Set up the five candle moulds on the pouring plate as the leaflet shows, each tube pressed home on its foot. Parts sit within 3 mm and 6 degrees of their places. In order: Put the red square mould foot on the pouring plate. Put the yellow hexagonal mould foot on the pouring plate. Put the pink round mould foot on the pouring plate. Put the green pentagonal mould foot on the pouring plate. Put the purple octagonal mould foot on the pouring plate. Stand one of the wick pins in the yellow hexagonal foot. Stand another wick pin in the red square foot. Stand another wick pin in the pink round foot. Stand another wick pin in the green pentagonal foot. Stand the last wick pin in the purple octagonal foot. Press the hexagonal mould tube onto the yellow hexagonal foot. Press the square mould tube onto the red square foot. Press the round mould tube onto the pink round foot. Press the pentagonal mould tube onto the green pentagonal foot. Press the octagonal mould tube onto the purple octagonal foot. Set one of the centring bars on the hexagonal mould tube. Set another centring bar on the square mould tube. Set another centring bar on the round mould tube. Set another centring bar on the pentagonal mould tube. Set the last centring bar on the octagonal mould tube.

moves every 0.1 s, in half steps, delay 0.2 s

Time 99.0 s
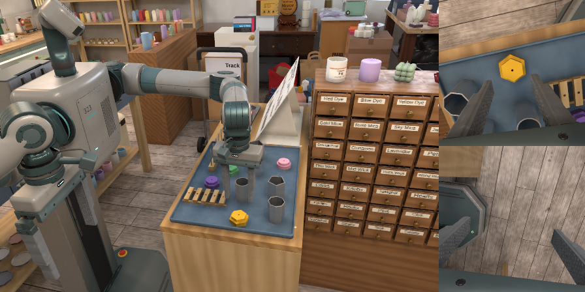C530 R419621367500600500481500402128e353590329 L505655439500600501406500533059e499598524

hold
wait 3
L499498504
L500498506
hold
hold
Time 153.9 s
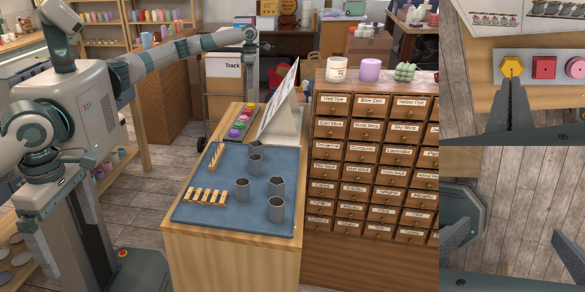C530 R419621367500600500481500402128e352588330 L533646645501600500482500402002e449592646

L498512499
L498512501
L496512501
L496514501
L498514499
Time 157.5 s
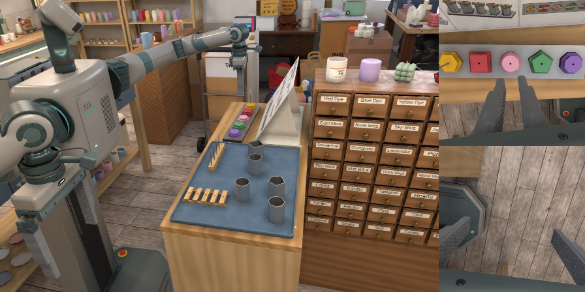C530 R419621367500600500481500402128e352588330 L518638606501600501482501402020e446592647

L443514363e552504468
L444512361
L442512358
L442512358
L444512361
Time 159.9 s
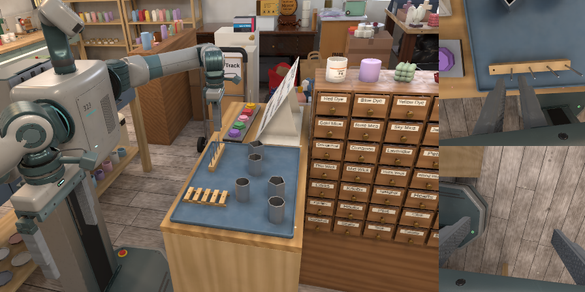C530 R419621367500600500481500402128e352589330 L491646538500600500482500402020e479595620

L499502502
L499510502
L498524501
L498540501
L498548501
L498548501
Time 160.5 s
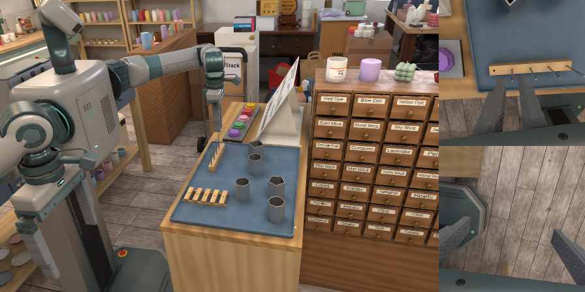C530 R419621367500600500481500402128e352589330 L491648538500600500482500402020e479595620

L499540502
L498528501
L499518502
hold
hold
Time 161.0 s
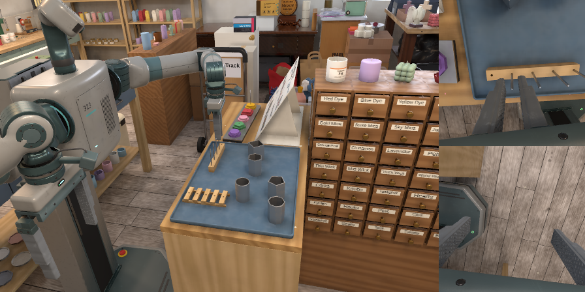C530 R419621367500600500481500402128e352589330 L491657538500600500482500402020e478600621

hold
hold
L498498501500500500480
hold
hold
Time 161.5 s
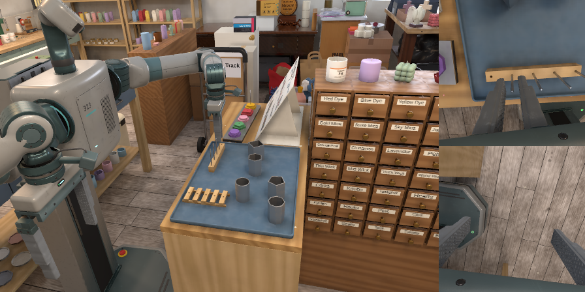C530 R419621367500600500481500402128e352589330 L491658538500600500482500402019e478601621

hold
L498494501
L499484502
L499466502
L498440501
L502424515
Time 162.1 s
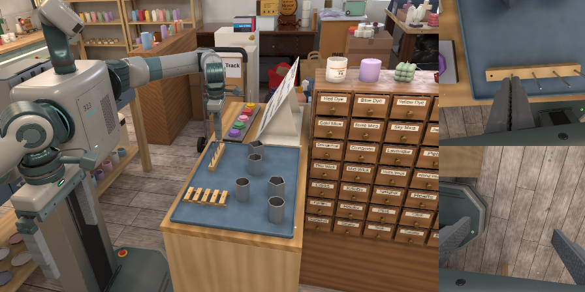C530 R419621367500600500481500402128e352589330 L491657538500600500482500402002e478600621

L518430550
L532450589
L545472618
L550486631
L553492636
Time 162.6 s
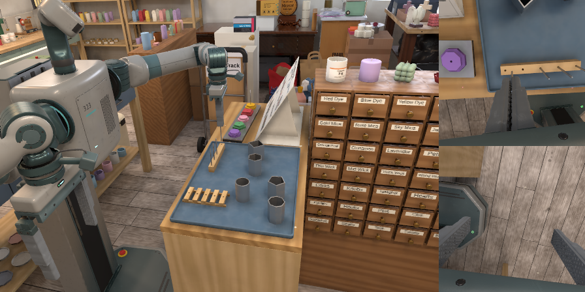C530 R419621367500600500481500402128e352589330 L495645546500600500482500402002e475595625

L552494640
L552494640
L552494640
L552496640
L554498640
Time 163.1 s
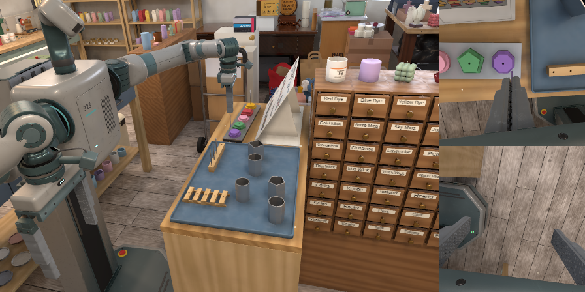C530 R419621367500600500481500402128e352589330 L506643572499600499482499402002e459594639

L552498638
L552496638
L552496638e475492516
L551496634e483490510
L545496626
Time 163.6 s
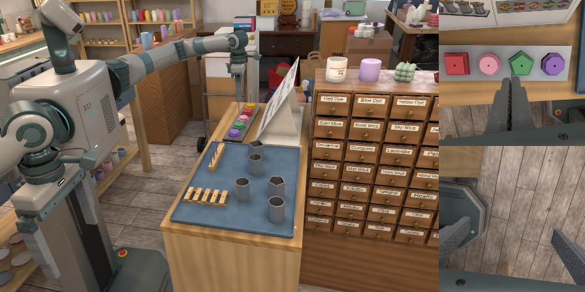C530 R419621367500600500481500402128e352589330 L517643600499600499482499402002e448594646

L541498612
L534500592
L525502569
L517504546
L510504525
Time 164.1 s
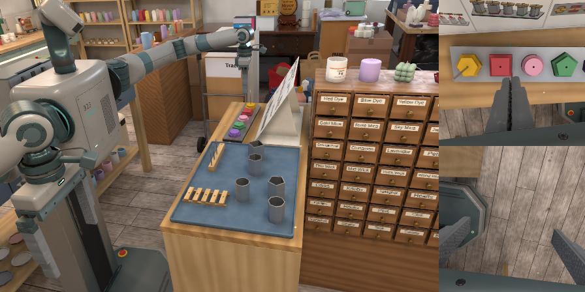C530 R419621367500600500481500402128e352589330 L525643623499600499482499402002e446592648

hold
hold
hold
hold
hold
hold
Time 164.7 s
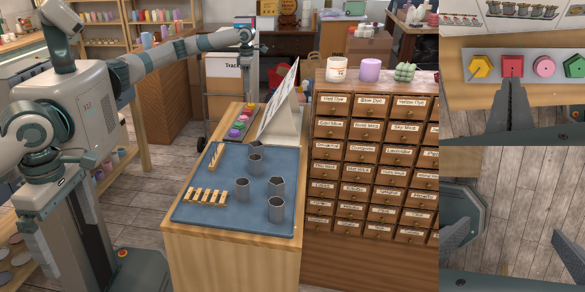C530 R419621367500600500481500402128e352589330 L527644628500600500482500402002e446593647

hold
L497498497
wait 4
L498502499
L498506499
L498510501
L498512501
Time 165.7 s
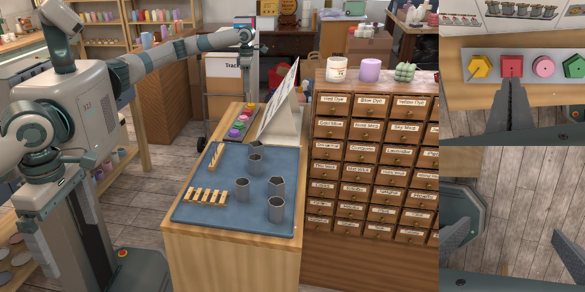C530 R419621367500600500481500402128e352589330 L527644627500600500482500402002e446593647

L498514501
L498514499
L498512499
L498512499
L498512499
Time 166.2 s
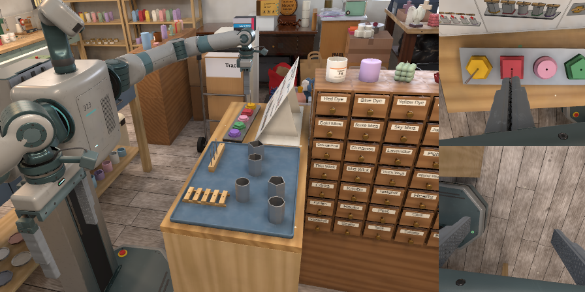C530 R419621367500600500481500402128e352589330 L527647627500600500482500402002e446593648

L498514499
L498514499
L498514499
L498512499
L498512499
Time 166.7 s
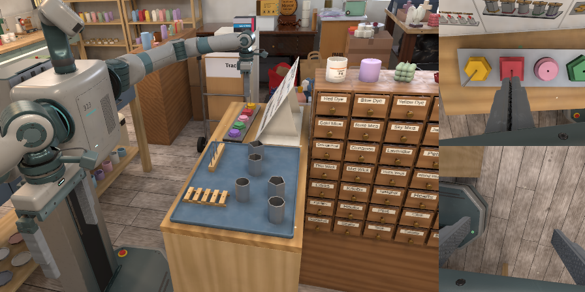C530 R419621367500600500481500402128e352589330 L527650627500600500482500402002e445594648

L498512499
L498514499
L498514499
L498512499
L498510501
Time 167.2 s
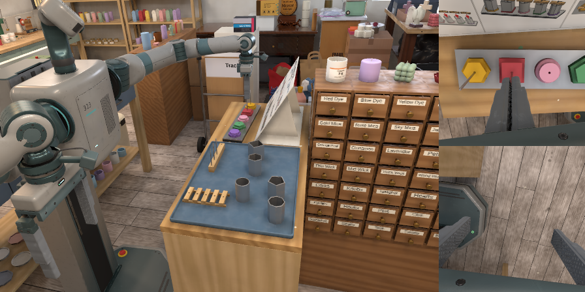C530 R419621367500600500481500402128e352589330 L527653627500600500482500402002e445595648

L498506501
hold
hold
L498498499500500500518
hold
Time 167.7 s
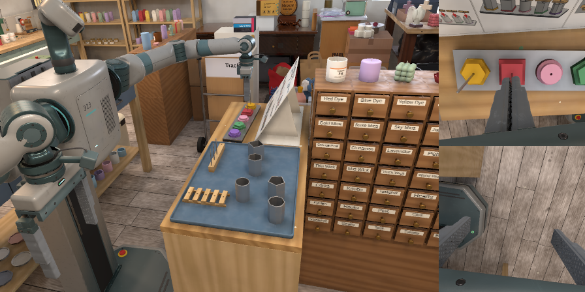C530 R419621367500600500481500402128e352589330 L527655628500600500482500402002e445595648

hold
hold
hold
L496490499
L496476499
L498450499
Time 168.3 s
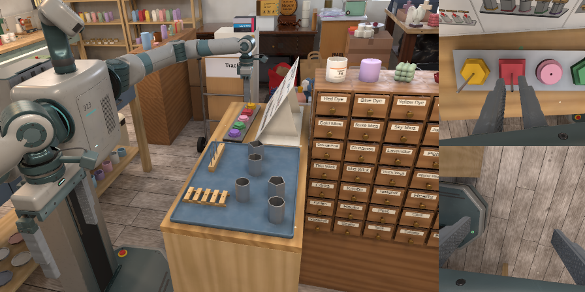C530 R419621367500600500481500402128e352589330 L527655627500600500482500402020e445595648

L498424499
L491410479
L480410449
L465436414
L453466388
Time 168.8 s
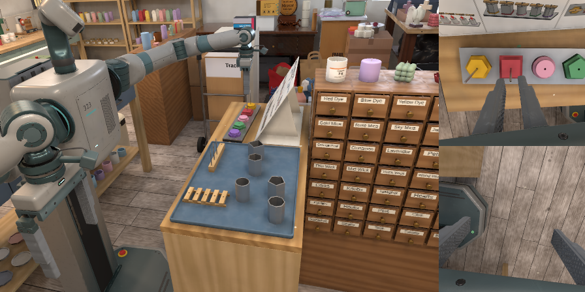C530 R419621367500600500481500402128e352589330 L527643626500600500482500402020e446593647

L447494372
L445506363
L446512361
L446512361e536504481
L444512361e542502476
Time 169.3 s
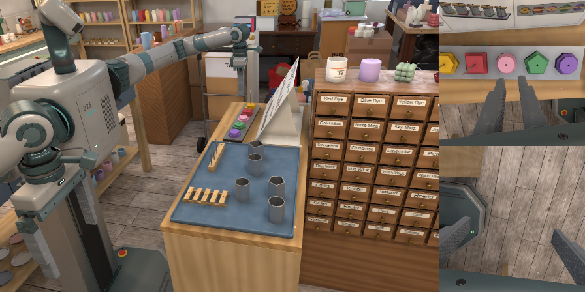C530 R419621367500600500481500402128e352589330 L518638603501600501482501402020e448593647

L442512360
L442512360
L442514358
L443514357
L445512357
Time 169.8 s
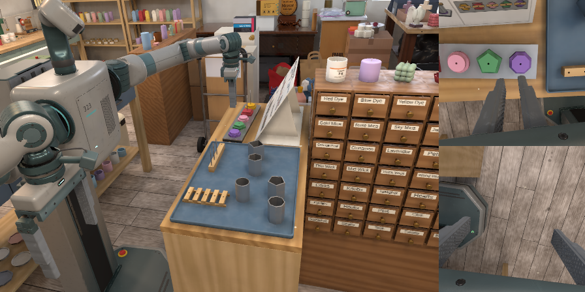C530 R419621367500600500481500402128e352589330 L507641576501600501482501402020e456594642

L445510357
L442510358e589504414
L444510367e586502409
Re502498501 L449510379
L458510400
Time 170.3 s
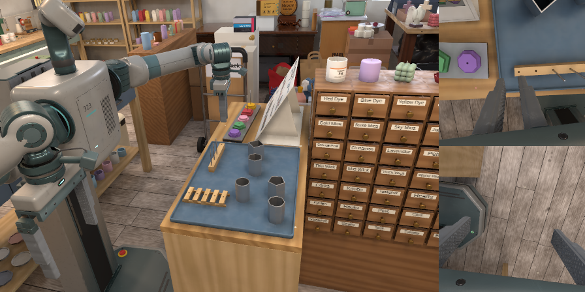C530 R419621367500600500481500402128e352589330 L497643547500600501482501402020e472596628

L467510421
L475510446
L482510466
L490506483
hold
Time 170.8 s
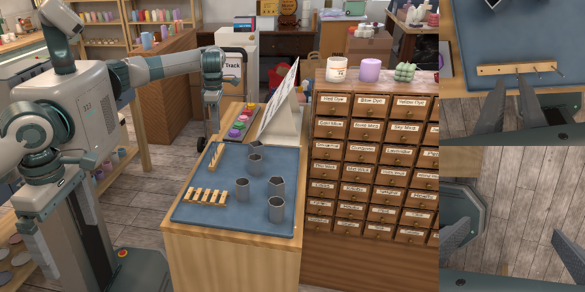C530 R419621367500600500481500402128e352589330 L489645529500600501482501402020e485595613

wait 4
L499500504
hold
L498500506
hold
hold
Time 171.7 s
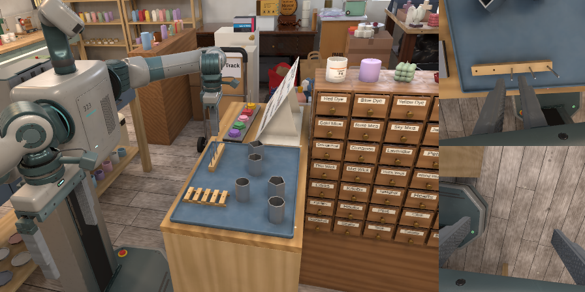C530 R419621367500600500481500402128e352589330 L489646528500600500482500402020e486596611

hold
hold
L498506501
L498518499
L498534499
L498546499
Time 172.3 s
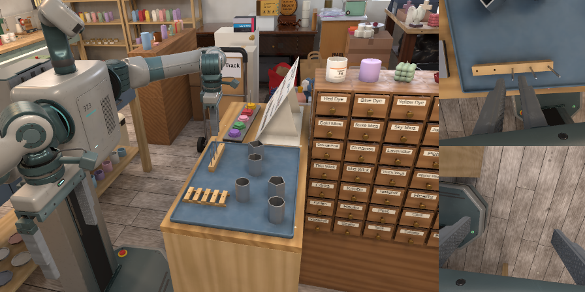C530 R419621367500600500481500402128e352589330 L489647528500600500482500402020e485596611

L498550501
L498546501
L497534503
L498522501
L498512501
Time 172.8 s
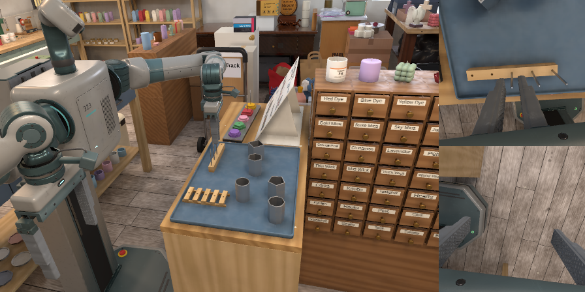C530 R419621367500600500481500402128e352589330 L489656528500600500482500402020e485601611

hold
hold
hold
L499498502500500500480
hold
hold
